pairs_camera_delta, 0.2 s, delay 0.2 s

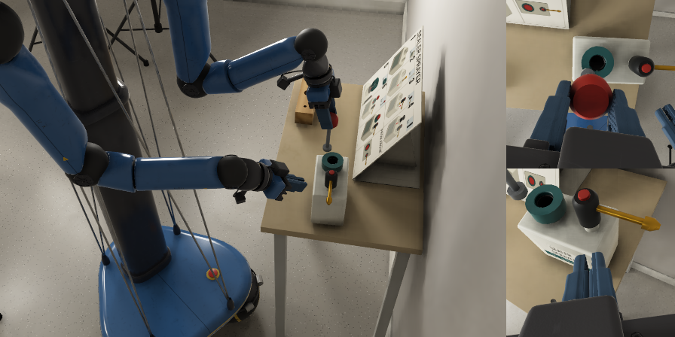R 116 40 1467, 74 14 65, 41 68 -61, 5. L 190 -128 1466, 27 68 69, -28 74 -62, 40. Base. Camera 1326, -4 -65 -76

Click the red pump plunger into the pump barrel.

R: position x=+0 y=+0 z=+0 grip=+3 | L: position x=+15 y=+30 z=+6 rotation rx=-0.5 ry=+0.1 rz=-0.1 grip=-10 | base forward=+0 left=+0 turn_left=+0.0
